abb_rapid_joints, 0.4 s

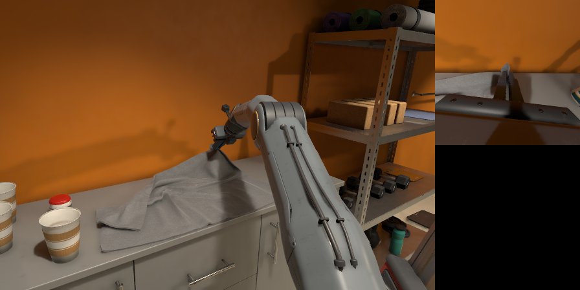R joints 74 59 45 30 31 -39, 413 -937 980, 45 -63 -63, -81 -59 1, 7. Torso joints 548. Camera 190 274 1349, 17 -94 -28, -98 -19 3
MoveAbsJ [73.7,58.5,45.1,30.0,30.9,-39.3], vmax, fine, tool0;
g_MoveTo 7.1;
Set_torso [548.4];

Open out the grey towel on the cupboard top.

MoveAbsJ [78.3,50.2,52.3,37.2,36.4,-50.0], vmax, fine, tool0;
g_MoveTo 7.9;
